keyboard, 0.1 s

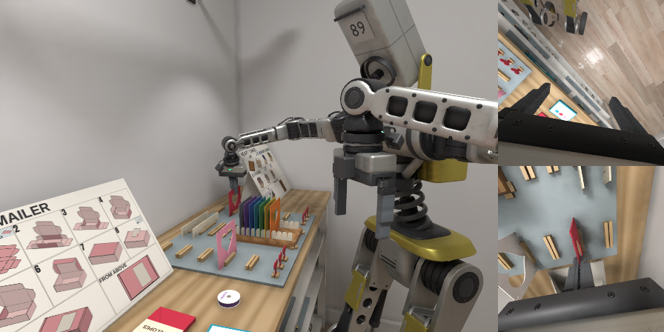R -69 332 1270, 6 99 15, -94 0 35, 1. L 191 189 509, 0 100 0, 27 0 -96, 110. Base. Camera 441, 0 17 98, 100 2 0

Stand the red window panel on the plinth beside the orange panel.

R> r1 x1
